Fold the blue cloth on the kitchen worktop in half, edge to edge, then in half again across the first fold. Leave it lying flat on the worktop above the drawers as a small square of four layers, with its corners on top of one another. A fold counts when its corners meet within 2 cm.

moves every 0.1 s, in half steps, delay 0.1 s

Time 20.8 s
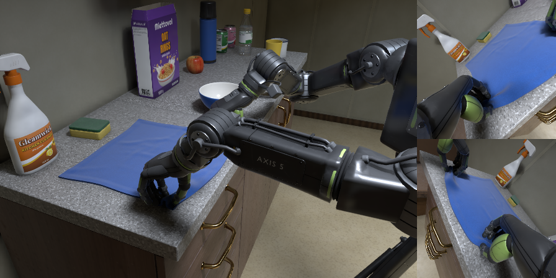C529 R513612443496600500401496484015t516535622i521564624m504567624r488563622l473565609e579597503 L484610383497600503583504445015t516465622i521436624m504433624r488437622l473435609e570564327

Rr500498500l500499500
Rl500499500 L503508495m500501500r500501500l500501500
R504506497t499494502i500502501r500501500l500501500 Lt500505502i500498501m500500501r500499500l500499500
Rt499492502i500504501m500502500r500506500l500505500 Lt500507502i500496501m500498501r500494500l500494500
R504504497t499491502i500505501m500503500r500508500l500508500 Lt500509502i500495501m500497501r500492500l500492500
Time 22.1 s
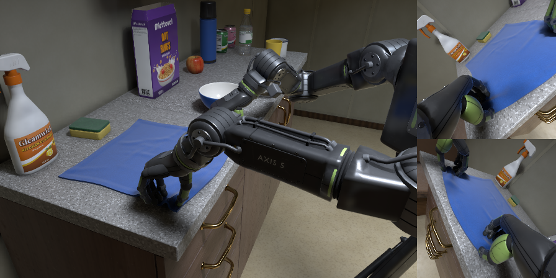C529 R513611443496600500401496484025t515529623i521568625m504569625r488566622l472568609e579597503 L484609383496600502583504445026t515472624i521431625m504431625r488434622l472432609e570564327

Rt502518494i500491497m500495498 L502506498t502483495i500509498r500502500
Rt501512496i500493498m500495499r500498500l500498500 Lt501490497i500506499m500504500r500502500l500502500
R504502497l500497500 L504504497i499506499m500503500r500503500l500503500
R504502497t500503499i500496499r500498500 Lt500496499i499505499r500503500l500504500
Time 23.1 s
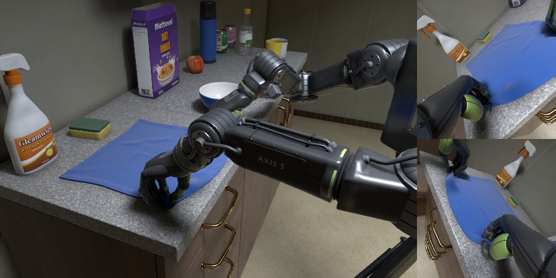C529 R513612443496600500401496484005t516541621i521561624m504563624r488561622l472563609e579597503 L484610383496600502583505445007t516460622i521439625m504438624r488441622l472439609e570564327

Rt500505499i500496499m500497500 Lt500498500i500502499m500502500
R503506495t501511496i500493498m500496499 Lt501492497i500506498m500503499
R503504495t501512495i500492497m500495498r500498500l500498500 L505506497t501486495i500509498m500505499
Rm500496499 Lt501487495i500509498
R501504496 L504508497m500504499
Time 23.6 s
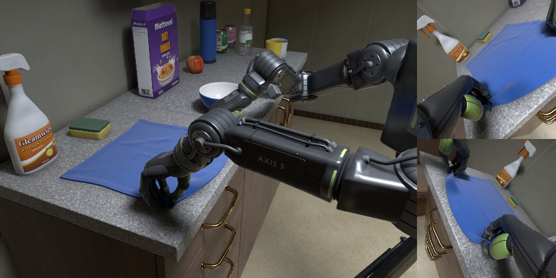C529 R513612442496600500401496484002t516543621i521559624m504561624r488559622l472561609e578597503 L484610383496600502583504445003t516458622i521441624m504440624r488443622l472441609e570564327

L504508497t501487495i499509497m500504499r500501500l500501500
Rt501511496 Lr500502500l500502500
Rm500497499 Lm500504499
R501504496t501512495 Lt501486495
Ri499491497r500499500l500499500 Li500510497m500504499
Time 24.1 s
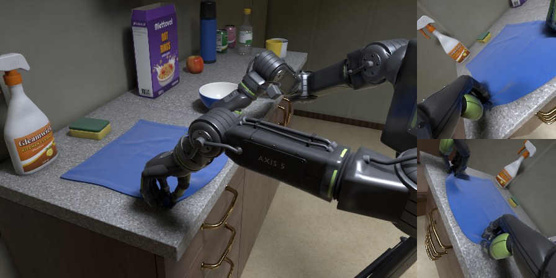C529 R513612442496600500401496484001t516544621i521560624m504559624r488557622l472559609e578597503 L484610383496600502583505445002t516458622i521441625m504441624r488444622l472442609e570564327

R502504498
R502498500500498500500 L503500495500500500500t501486494m501505498r500501500l500501500
R504466501499498504500 L505468497506500507500
R507428503498498511500 L507430496511500514500i499511496
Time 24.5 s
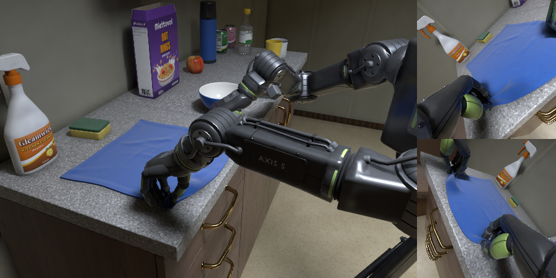C529 R513612442496600499401496483000t516544621i521560624m504559624r488557622l472558609e578597503 L484609383496600502583505445002t516457622i521441625m504441625r488445622l472443609e570564327

R513406502497500515500 L513406493514500520500m500505498e513464442
R516406501497500513500 L519404492515500523500t501486494
R518408498498500513500 L520408490515500523500
R516410497498500513500 L522410487515500522500
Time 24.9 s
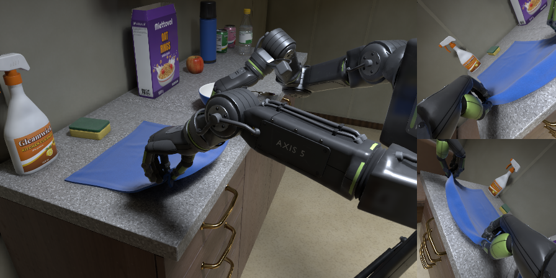C529 R514597442488599497402488483000t516544621i521560624m504559624r488556622l472558609e574591504 L485595382484598510582519446001t516457622i520441625m504442625r488446622l472444609e573558314

R515410495498500513500 L523410485515500522500e523474450
R517410494498500513500i500490497 L523410485515500522500e523474454
R517410494498500511500 L522412485514500520500e519476465
R513408495498500511500 L518412488512500518500e517476474
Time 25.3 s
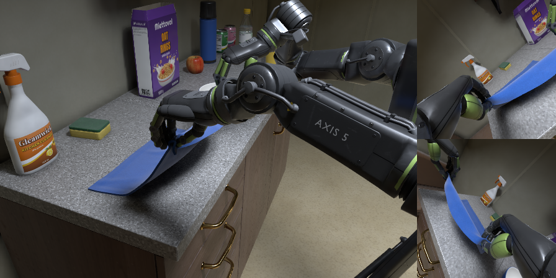C529 R517575441477597496404477483000t516544621i521560625m504559624r488556622l472558609e569577507 L490572380466591522576541450001t516457622i520440625m504442625r488446622l472444609e578553303

R514414497498500509500m500497499 L516418491509500514500e513478483
R512414498498500509500t501512495e567362529 L515418493509500513500e508480490
R511414496498500509500 L515422493508500511500e510480490
R511410492498500509500r500499500 L515418493508500511500
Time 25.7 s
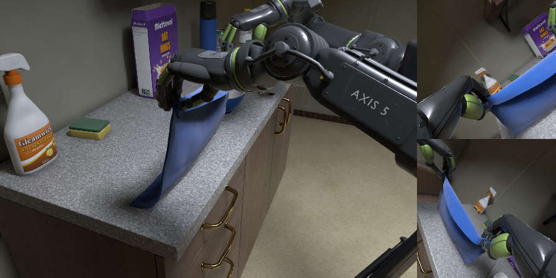C529 R519558441471596495406470484000t516544621i521560625m504558624r488556622l472558609e578549514 L492556378456585528571552453001t516457622i520440625m504442625r488446622l472444609e581548298

R509408492498500509500l501499500 L515418493509500513500
R509410494498498509500 L513418493509500513500
R500458498 L504464499506500509500
R487526505 L491530506
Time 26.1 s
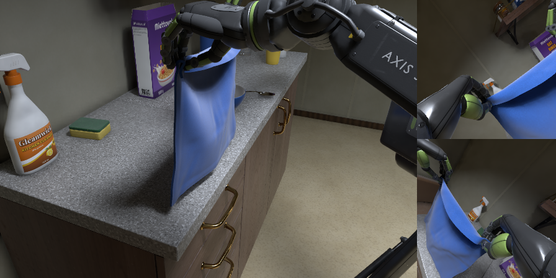C529 R520536440464593494408464484000t516545621i521560625m504558624r488556622l473558609e588529512 L495536377448578534566562457001t516456622i520440625m504442625r488446622l472444609e583542297

R472564512 L474568513
R464570515 L465574517e483528518
R459562519 L459564519e486518521
R457554517500500502500 L457556519500500502500e478522533
